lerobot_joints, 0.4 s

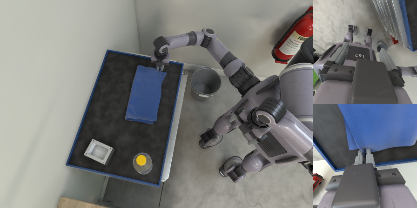R joints -46 76 65 99 82 -110 -50, 286 -583 15, 0 0 -100, 71 -70 0, 12. L joints 152 -3 -98 71 -28 100 -105, 274 -54 293, 0 0 -100, 0 -100 0, 94. Torso joints 354. Camera 655 -55 1070, -20 -31 -93, -84 54 0
{"right_j1.pos": -45.6, "right_j2.pos": 75.7, "right_j3.pos": 65.0, "right_j4.pos": 99.1, "right_j5.pos": 82.5, "right_j6.pos": -109.6, "right_j7.pos": -49.7, "right_grip.pos": 13, "left_j1.pos": 151.6, "left_j2.pos": -3.4, "left_j3.pos": -98.3, "left_j4.pos": 70.6, "left_j5.pos": -28.1, "left_j6.pos": 100.2, "left_j7.pos": -104.8, "left_grip.pos": 100, "t1.pos": 353.7}

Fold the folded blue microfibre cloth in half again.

{"right_j1.pos": -45.8, "right_j2.pos": 75.9, "right_j3.pos": 64.3, "right_j4.pos": 98.6, "right_j5.pos": 82.6, "right_j6.pos": -109.2, "right_j7.pos": -49.9, "right_grip.pos": 1, "left_j1.pos": 151.5, "left_j2.pos": -3.7, "left_j3.pos": -98.3, "left_j4.pos": 70.2, "left_j5.pos": -28.1, "left_j6.pos": 100.4, "left_j7.pos": -104.9, "left_grip.pos": 100, "t1.pos": 353.4}
